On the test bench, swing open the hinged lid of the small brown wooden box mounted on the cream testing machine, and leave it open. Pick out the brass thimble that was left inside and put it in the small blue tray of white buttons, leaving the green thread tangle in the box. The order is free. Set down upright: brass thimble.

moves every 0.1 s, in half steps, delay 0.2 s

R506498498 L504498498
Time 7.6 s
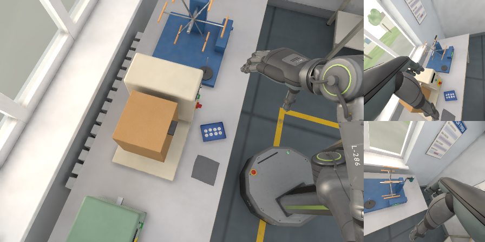C569 R606623444500600500454500589114t518487647i525624648m505625649r485625645l467623622e670633400 L559637325500600500546500411114t518513647i525376648m505376649r485375645l467377622e584612222

hold
Li501500500r500512501l500503501
Li502500500m501500500r500549492l502526508
Li503500500m502500500r502569465l507563495
Lm502500500r503556438l509570461
Lr503524447l506542446
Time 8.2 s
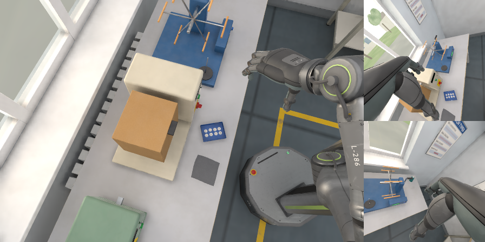C569 R606623444500600500454500589114t518487647i525624648m505625649r485625645l467623622e670633400 L559637325500600500546500411114t518513647i527376649m505376649r485413641l468397629e584612222

R504500498 Lm501500500l501510460
Ll500499486
Lr500500498
R504496498 L504496500l501500498
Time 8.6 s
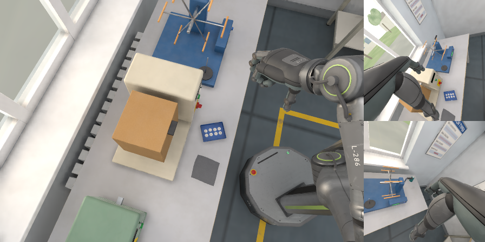C569 R606623444500600500454500589114t518487647i525624648m505625649r485625645l467623622e670633400 L559637325500600500546500411114t518513647i528376648m507376649r488452580l474455575e584612222

R506488498e500488498 L504488500e498488504
R506476498e500476498 L504474498e498476504
R506462498e498464500 L504460498l500499499e496462502
R506448498e500448496 L506448498l500499499e498450504
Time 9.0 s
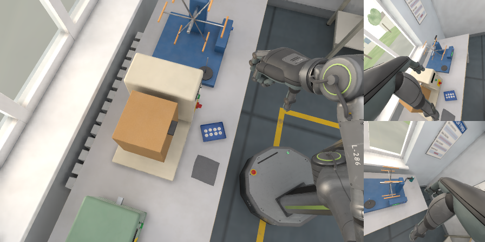C569 R606622444500600500454500589114t518487647i525624648m505625649r485625645l467623622e670632399 L559636326500600500546500411114t518513647i528376648m508376649r488453579l475455573e584611223

R506436498e501432490 L504436498l500499499e502440506
R504428498e503418482 L504428498l500500499e506434508
R506430498e501424486 L504430498e504434508
R506436498e500432492 L504434498e500438506
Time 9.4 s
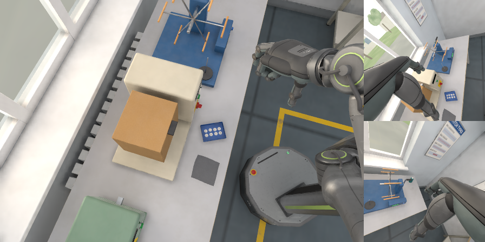C569 R606615444500600500454500589114t518487647i525624648m505625649r485625645l467623622e670626399 L559628325500600500546500411114t518513647i528376648m508376649r488453579l474454572e584605223

R506440498e500440496 L504438500e498440504
R504440500e500438496 L504440500e498440504
R504442500e498442498 L504442500e496442502
R504440498e498440498 L504440498e496440502
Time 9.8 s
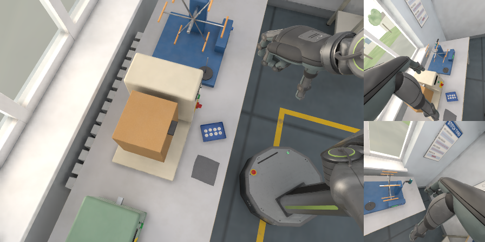C569 R606603444500600500454500589114t518487647i525624648m505625649r485625645l467623622e671612398 L559617325500600500546500411114t518513647i528376648m508376649r488453579l474454571e585593223

R506440498e498440498 L506438498e496440502
R506438498e500438496 L506436498e498438504
R506438498e500436496 L506436498e498438504
R506438498e500438496 L504438500e498438504
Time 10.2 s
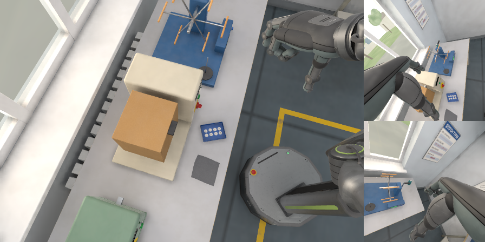C569 R606595444500600500454500589114t518487647i525624648m505625649r485625645l467623622e671605398 L559609325500600500546500411114t518513647i528376648m508376649r488453579l474454571e585586223

R506440498e498440498 L504440500e496440504
R506442498e498442500 L504442500e494442504
R504442498e498442498 L504442498e496442504
R504440498e500438496 L504438498e498440504
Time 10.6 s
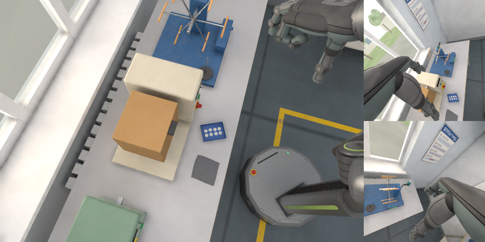C569 R606586444500600500454500589114t518487647i525624648m505625649r485625645l467623622e671596398 L559600325500600500546500411114t518513647i528376648m508376649r488453579l474454571e585576223

R506440498e498440496 L504438498e496440504
R506440498e498440498 L504438498e496440504
R506444498e496448504 L506444498e492442502
R506454498e495460512 L506452498e488448501
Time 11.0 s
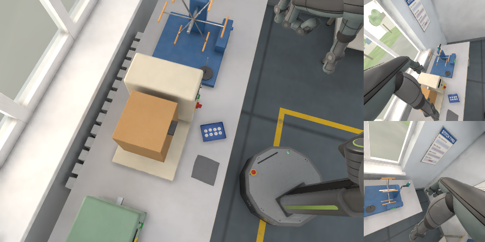C569 R606577444500600500454500589114t518487647i525624648m505625649r485625645l467623622e671587398 L559591325500600500546500411114t518513647i528376648m508376649r488453579l474454571e585567223

R506466498e495472510 L504466500e488460501
L504480500
hold
L504494498
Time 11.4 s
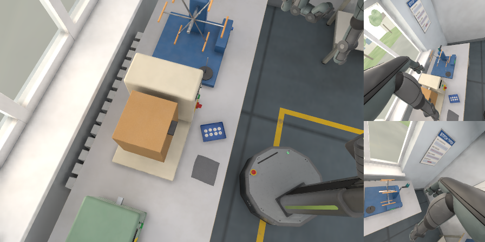C569 R606570444500600500454500589114t518487647i525624648m505625649r485625645l467623622e670580399 L559584325500600500546500411114t518513647i528376648m508376649r488453579l474454571e584559222

hold
hold
hold
hold
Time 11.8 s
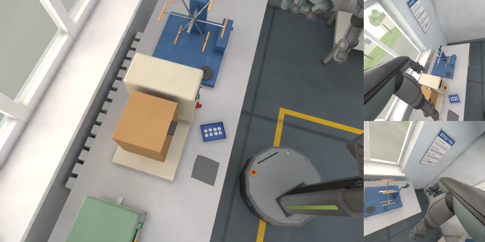C569 R606570444500600500454500589114t518487647i525624648m505625649r485625645l467623622e670580400 L559583325500600500546500411114t518513647i528376648m508376649r488453579l474454571e584558222

L490514493500496506500t500498501i500504501m500502500
L471534489503492512500t500495501i500508501m500505500
L449556491503488518500t500492501i500510500m500508500
L434568499505488522500t500490501i500510500m500510500
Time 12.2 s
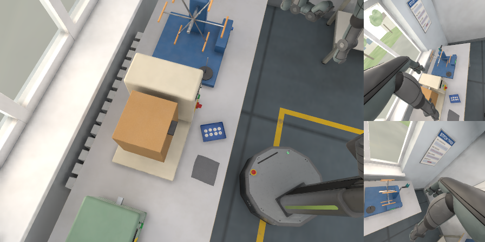C569 R606569444500600500454500589114t518487647i525624648m505625649r485625645l467623622e670579400 L558584325499600500547500412114t518512647i528379649m507377649r488453579l474454571e583558222

L423576516505488524500t500491500i500509500m500510500
L421580530505490528500t500494500i500509500m500510500
L424582544507490528500i500510500m500510500
L429582552510492530500t500498499i500510500m500511500
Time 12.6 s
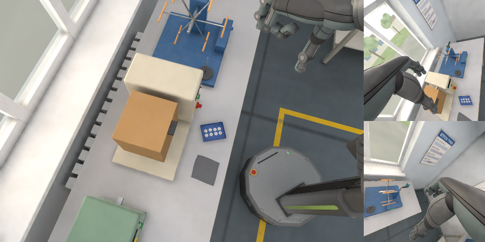C569 R606569444500600500454500589114t518487647i525624648m505625649r485625645l467623622e670579400 L547595325489599502552508415090t518499650i528393649m507389649r488453579l474454571e570568220

L433582560511496527500t500494500i500510500m500511500
L435582563513498527500t500491500i500511500m500511500
L439584565515500525500t500490500i500511500m500510500
L445588567517502525500t500490500i500511500m500510500
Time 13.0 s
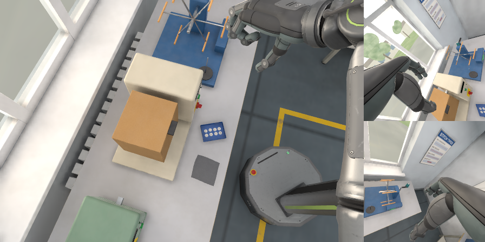C569 R606569445500600500454500589114t518487647i525624648m505625649r485625645l467623622e670580400 L534608334475597506554519418072t518495648i528406649m507404649r488453579l474454571e555578224

L453590567519504523500t500490500i500506500m500510500
L459590564519506521500t500489500i500505500m500505500
L471586556521506517500t500489500m500505500
L478580547521506515500t500489500e469536522
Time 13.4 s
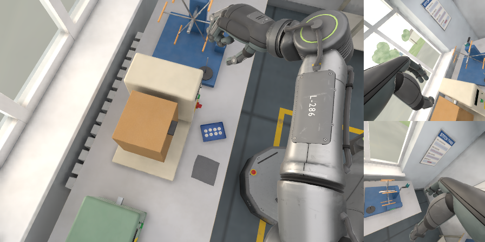C569 R606569444500600500454500589114t518487647i525624648m505625649r485625645l467623622e670580400 L524621344463592514550532420047t518482648i528418649m507417649r488453579l474454571e543588230

L486576539521506513500t500495499i500503499m500504499
L490574533519504511500t500499500i500500499m500501500
L493570526519504509500t500498500i500499500
L495568524519504509500t500490498i500504499m500504499r500499499l501499498
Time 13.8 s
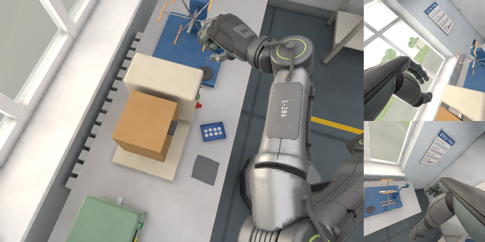C569 R606569445500600500454500589114t518487647i525624648m505625649r485625645l467623622e670580400 L519634353456587524545544422032t518471648i528422649m507421649r488453579l474454571e538594234

L499570522518506507500t500498500i500500501m500499500r500499500l501500500
L499572516518506507500t500501500
L497572512518506507500r500500501
L496570504520504505500
